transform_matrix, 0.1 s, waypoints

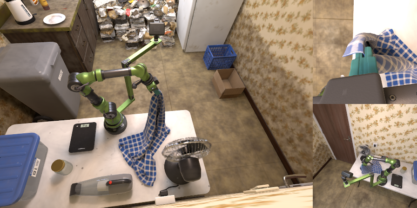R 202 242 1075, 31 31 -90, 83 -55 10, 2. Camera 534 -223 1819, -32 44 -84, 78 62 3
matrix: 0.460 0.831 0.312 0.202 0.778 -0.547 0.310 0.242 0.428 0.099 -0.898 1.075; gripper: 0.002

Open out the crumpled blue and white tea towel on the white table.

matrix: 0.460 0.831 0.312 0.181 0.778 -0.547 0.310 0.271 0.429 0.100 -0.898 1.055; gripper: 0.000
